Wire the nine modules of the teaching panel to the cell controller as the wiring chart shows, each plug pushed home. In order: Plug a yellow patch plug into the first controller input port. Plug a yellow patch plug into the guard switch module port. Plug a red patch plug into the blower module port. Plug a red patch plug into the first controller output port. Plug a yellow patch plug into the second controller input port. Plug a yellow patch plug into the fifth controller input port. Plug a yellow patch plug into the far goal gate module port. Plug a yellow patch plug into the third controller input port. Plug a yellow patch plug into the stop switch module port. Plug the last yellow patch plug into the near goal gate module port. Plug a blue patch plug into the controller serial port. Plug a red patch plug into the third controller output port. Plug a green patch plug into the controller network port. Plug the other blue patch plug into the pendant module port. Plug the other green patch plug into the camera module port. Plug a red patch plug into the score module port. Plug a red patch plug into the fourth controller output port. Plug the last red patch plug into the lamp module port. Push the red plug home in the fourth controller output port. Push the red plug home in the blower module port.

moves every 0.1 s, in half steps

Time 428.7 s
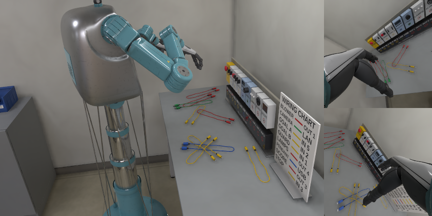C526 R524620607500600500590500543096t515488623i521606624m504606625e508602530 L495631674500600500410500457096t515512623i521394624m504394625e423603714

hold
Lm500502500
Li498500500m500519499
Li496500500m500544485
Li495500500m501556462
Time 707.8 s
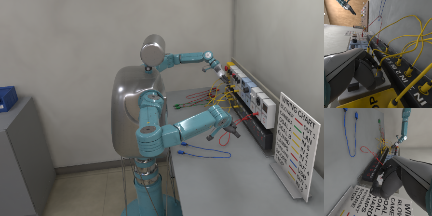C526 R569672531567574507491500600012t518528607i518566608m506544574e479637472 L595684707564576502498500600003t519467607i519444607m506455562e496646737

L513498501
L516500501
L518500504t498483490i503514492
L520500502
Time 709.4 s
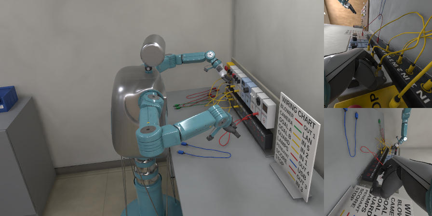C526 R569672531567574507490500600012t517528607i518567608m506544574e479637472 L597684707564577501498500600004t522468607i519442607m506455562e499647736

R503464517499486501500 L472484495501500493500t499504501i499497500
R505448527499478501500t500499500i500501500 L452474496500500494500t498506501i499493500m500501504
R508438530500470500500 L439466494t497503499m500502507
R508438532500466500500 L429462493t497500499m500501508
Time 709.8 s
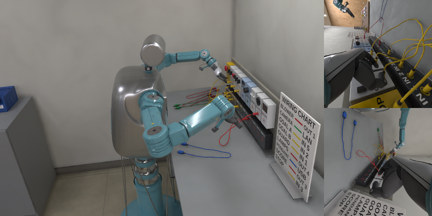C526 R570662536565574517475500597015t517526607i517568608m506544574e487638473 L588678706567574502497500600012t520473607i518436607m506456566e489645740

R504442534500464500500 L421464491500500500500i500498500m500501507
R498448534500462500500 L415472491500498500500m500500505
R495456531500462500500 L413480489499496501500
R492464531500464500500 L415490488499494501500
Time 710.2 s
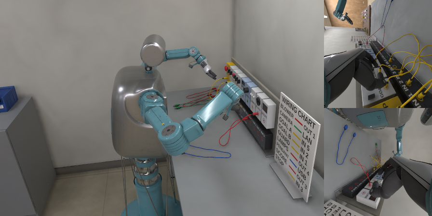C526 R570650544557574534449500586015t517526607i517568608m506544574e501639476 L571672704567574503495500600011t518472606i518434607m506457573e471641743

R488470530500464500500 L419498486499494501500m500500501
R487476529500462500500 L432500490499496501500e433492497
R484482529500462500500 L449500493499496501500e449502496
R484486529500464500500 L474500495e473504496
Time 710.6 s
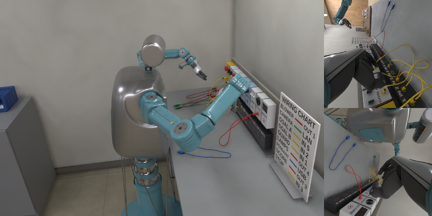C526 R566645551546574549427500569015t517526607i517568608m506544574e512640480 L556672702567574506491500600011t518472606i518434607m506457574e456639742

R481488529500464500500 L491500497e493500499
R479494527500464500500 Le500498500
R475496526500464500500
R474498525500464500500
